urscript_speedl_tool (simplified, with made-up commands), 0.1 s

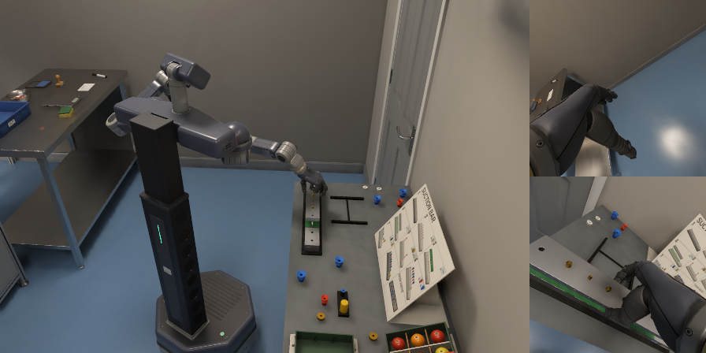R 184 1083 1463, 1 100 1, 99 -1 -10, 50, tips 15 15 125, 24 79 126, 6 80 125, -10 43 56, -22 41 51. L -470 951 2038, 0 100 0, 0 0 -100, 96, tips 15 12 123, 21 -106 124, 4 -106 125, -13 -107 122, -28 -104 102. Base. Camera 2023, -1 56 83, 100 2 0

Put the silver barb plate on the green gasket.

right: speedl(in_tool([0.000, 0.014, 0.005, 0.00, 0.00, 0.00]), a=5)
right: rq_move(163)
right: set_thumb([0.000, 0.000, 0.000])
right: set_index([0.000, 0.000, 0.000])
right: set_middle([0.000, 0.000, 0.000])
right: set_ring([0.000, 0.000, 0.000])
right: set_little([0.000, 0.000, 0.000])
left: speedl(in_tool([0.000, 0.000, 0.000, 0.00, 0.00, 0.00]), a=5)
left: rq_move(0)
left: set_thumb([0.000, 0.000, 0.000])
left: set_index([0.000, 0.000, 0.000])
left: set_middle([0.000, 0.000, 0.000])
left: set_ring([0.000, 0.000, 0.000])
left: set_little([0.000, 0.000, 0.000])
set_base([0.000, 0.000, 0.00])
